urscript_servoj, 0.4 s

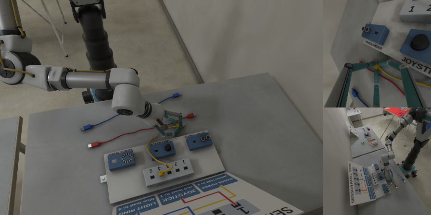R joints 44 15 -66 91 56 -57 164, 580 190 815, 15 65 -75, -19 -72 -66, 14, tips 0 -11 199, 10 5 200, -17 7 198. Torso joints 402. Camera 850 -62 1503, -46 28 -84, 39 92 9
servoj([0.7760, 0.2605, -1.1496, 1.5849, 0.9786, -0.9923, 2.8710])
rq_move(235)
set_thumb([0.000, -0.011, 0.199])
set_index([0.010, 0.005, 0.200])
set_middle([-0.017, 0.007, 0.198])
set_torso([0.402])

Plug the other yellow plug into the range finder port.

servoj([0.7718, 0.2555, -1.1520, 1.5805, 0.9645, -0.9827, 2.8747])
rq_move(255)
set_thumb([0.000, -0.003, 0.198])
set_index([0.000, 0.000, 0.196])
set_middle([-0.009, 0.005, 0.197])
